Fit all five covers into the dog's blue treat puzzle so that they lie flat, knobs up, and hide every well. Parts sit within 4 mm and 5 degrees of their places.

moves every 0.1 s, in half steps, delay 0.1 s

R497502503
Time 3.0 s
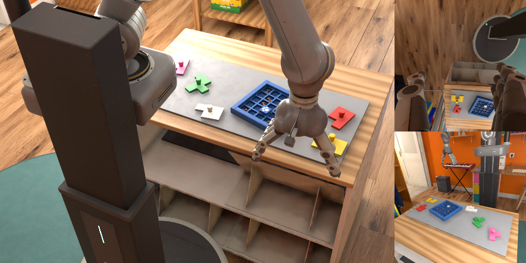C543 R541711449501600502412500547152t500408676i530590678m500590678r470590678e484564487

Ri500503499r500503499
R497500501i500513494r500513494
Ri500520490r500520490
Ri500528482r500528482
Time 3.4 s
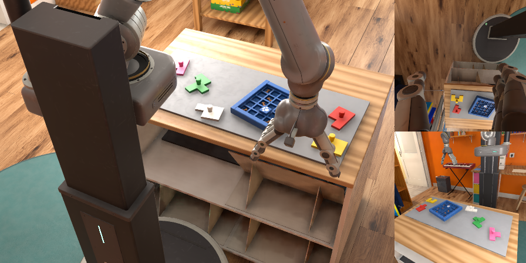C543 R541711449501600501412500547152t500408676i530601674m500590678r470601674e484564487

Ri500522485r500522485
Ri500515489r500515489
Ri500507494r500507494
hold
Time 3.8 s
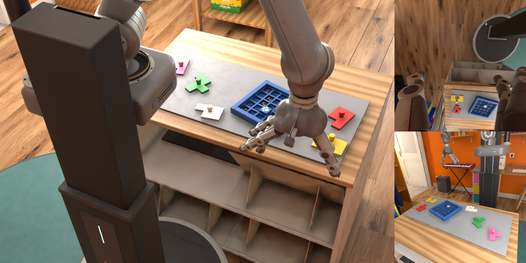C543 R541711449501600501412500547152t500407676i530624658m500590678r470624658e484564487

Rt500501500i500501499m500499500r500501499
R490504517500494500500t500509500m500491500
R481508542500482500500t500512500m500488500
R473514569500470500500t500511500m500489500
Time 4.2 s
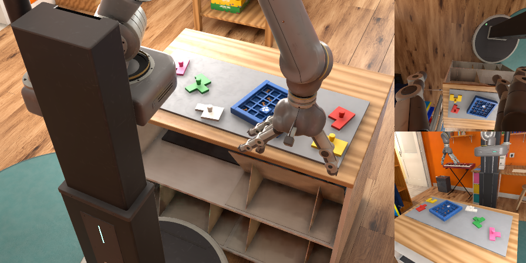C543 R540711453501600502409500541144t500415677i530622659m500582679r470622659e483563488

R468520589500462500500t500509499m500490499
R464524598500458500500t500508499m500489499
R459526598499456502500t500507500m500489500
R457528597499454502500t500507500m500488500
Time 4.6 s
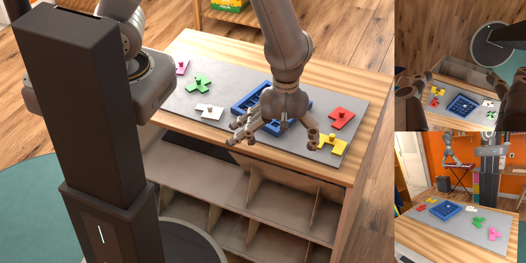C543 R532716473500600502401500511120t500425676i530623659m500569678r470623659e481562494

R458530600500454500500t500507500m500488500e541524512
R461530599500456500500t500508500m500488500e544526514
R462530597499456502500t500508500m500488500e545528521
R460530596501456503500t500508500m500488500e544530525
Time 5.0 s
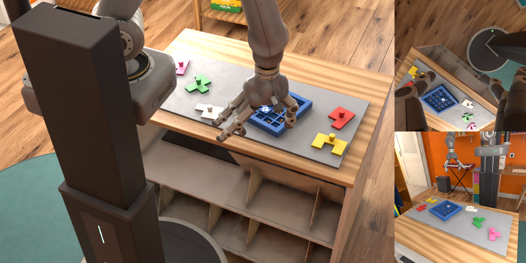C543 R524723494499600501403499476099t500433676i530623659m500555678r470623659e483563502

R455530596502456501500t500509500m500488500e541530526
R454530595500456500500t500509500m500488500e541530530
R455530596500454500500t500510500m500488500
R456530599499454502500t500510500m500488500
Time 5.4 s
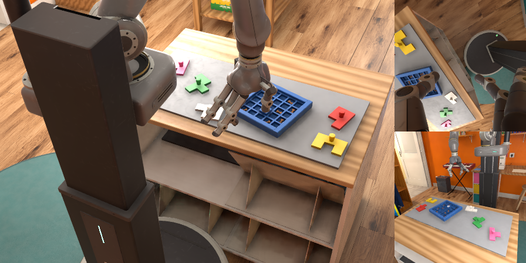C543 R515729514498600501417499444075t500442676i530623659m500540678r470623659e485566514

R457530603499456502500t500510500m500489500
R455530607500456500500t500511500m500495500
R452528608500454500500t500511500m500496500
R452526608500454500500t500512500
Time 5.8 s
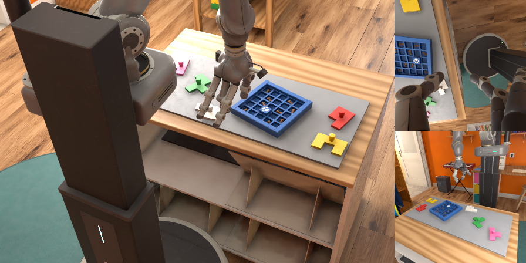C543 R506735536497600499441498419055t500453676i530623659m500531678r470623659e483571533

R456524605500456500500t500512500
R459524602500456500500t500501500m500498500
R461528603499456502500t500507498i500500499m500488497r500500499
R462532606500456500500t500505499i500502498m500501500r500502498
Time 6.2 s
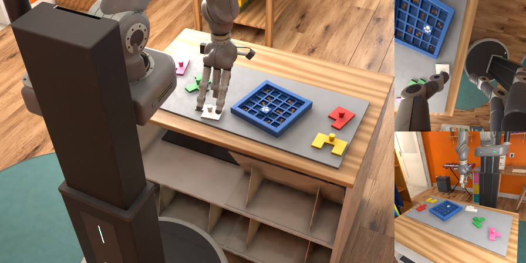C543 R498740559497600497472497404043t500461676i530622659m500527678r470622659e476578550

R463532604500454500500t500508498i500501499m500493498r500501499
R459530602498456499500t500513497i500499500m500488496r500499500
R457530601500456500500t500502501i500505496m500504501r500505496
R456530601500456500500i500505496r500505496
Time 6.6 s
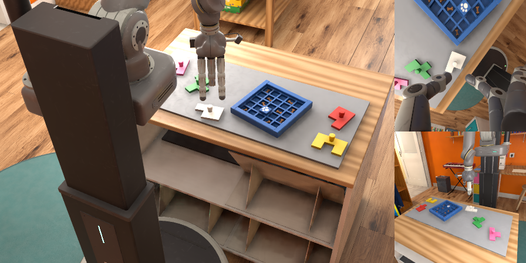C543 R489747584499600496511496401027t500471675i530619662m500521676r470619662e468586564

R456528599500456500500i500505496r500505496
R457528597500454500500i500504496r500504496
R456528594501454498500e526538516
R457532597501456498500
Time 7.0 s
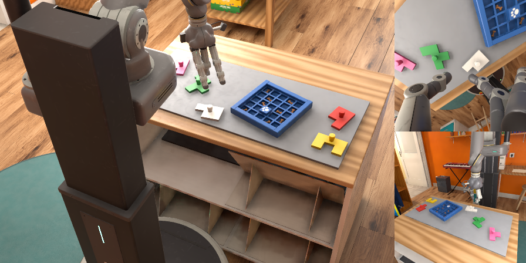C543 R482752602501600495541495409038t500468676i530623658m500529678r470623658e461596574

R461534599500456500500
R461534599500456500500
R466532597501456498500
R463530595501456498500
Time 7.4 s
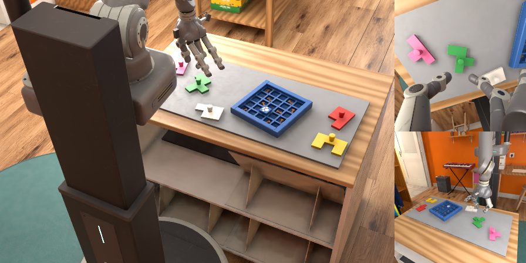C543 R474760627503600495573494432038t500468676i530624657m500529678r470624657e457609582

R460528596500456500500
R459528593502458501500
R461530588503462499500
R467532571503470499500
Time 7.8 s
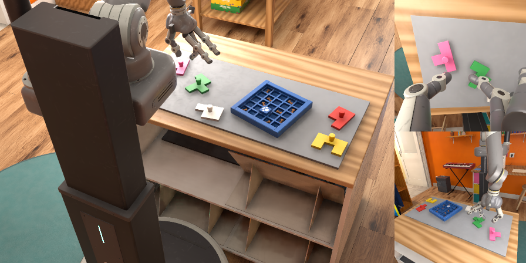C543 R467765644505600495589494455038t500468676i530624657m500529678r470625657e453624588

R479532550500478500500
R491526529502488501500
R497514512503496499500
R498504504
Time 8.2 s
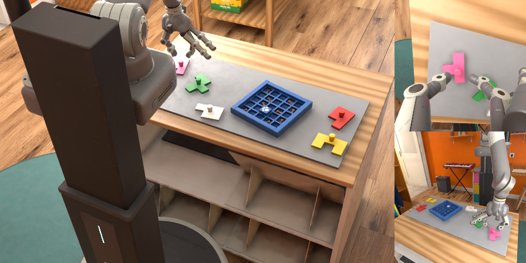C543 R465770651505600496593494465038t500468676i530624657m500529678r470624657e452633590

hold
hold
hold
hold
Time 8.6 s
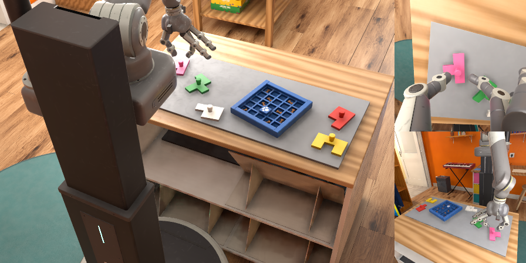C543 R464769651506600497593494465038t500468676i530624657m500529678r470624657e452632590

R497506505
hold
hold
hold
R499520502
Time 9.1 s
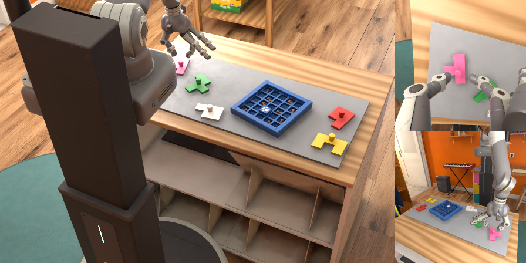C543 R464770651506600497593494464038t500468676i530624657m500529678r470624657e451633590

R496538500e545506492
R494542499e545508492
R496534500t500505500m500496500e538502493
R497526501t500506500m500495500e535494492
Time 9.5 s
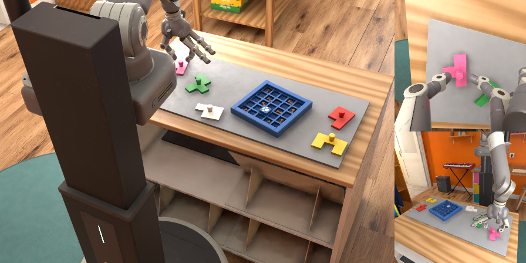C543 R464776651506600496593494464038t500468676i530624657m500529678r470625657e452639591

R497520501m500495500e535488492
Rt500506500m500495500e536484493
R499506502t500506500m500495500
Rt500506500m500495500
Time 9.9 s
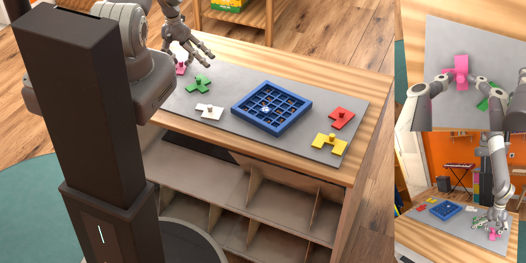C543 R463779651506600497593494465025t500475676i530624657m500523678r470625657e452641591

Rt500506500m500495500
Rt500506500m500495500
Rt500501500m500499500
Rt500507497i500497503m500489496r500497503
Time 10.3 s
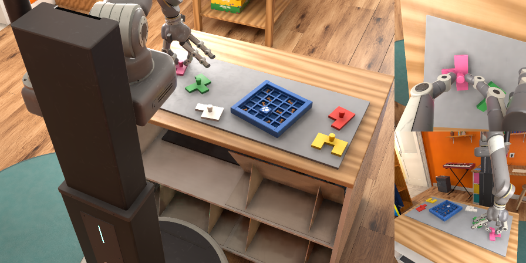C543 R463779651506600497593494464016t500480677i530624657m500520679r470625657e452640591

Rt500514494i500493506m500478491r500493506
Rt500519491i500493506m500471486r500493506
Ri500492506r500492506
R498500504t500519492i500492506m500472487r500492506
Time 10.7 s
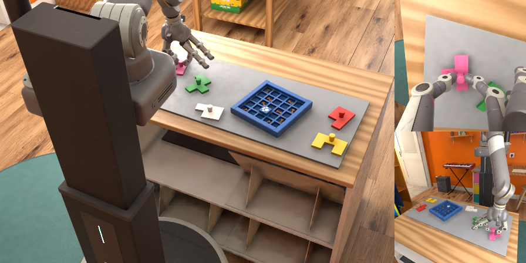C543 R463779650506600497593494464013t500482675i530618663m500518678r470618663e452640591

R498494504i500492506r500492506
R497482503i500492505r500492505
R497470501i500492505r500492505
R498456504i500492505r500492505
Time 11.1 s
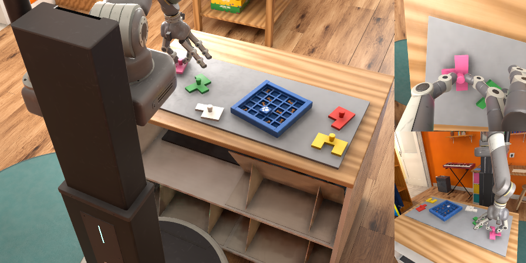C543 R463774651506600497593494464013t500482675i530608670m500518678r470608670e452636591

R499452502i500492505r500492505
R499470502i500492504r500492504
R499494502
hold
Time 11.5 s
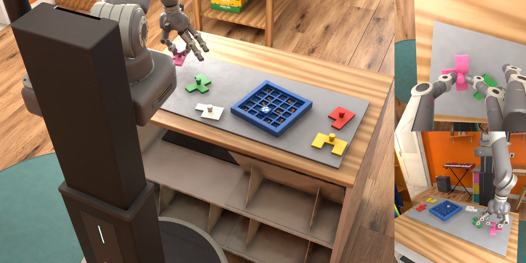C543 R463767650506600497593494464013t500482675i530598675m500518678r470598675e452630590

Ri500496502r500496502
R502502501499498502500
R518496491499484502500
R536492479500466500500
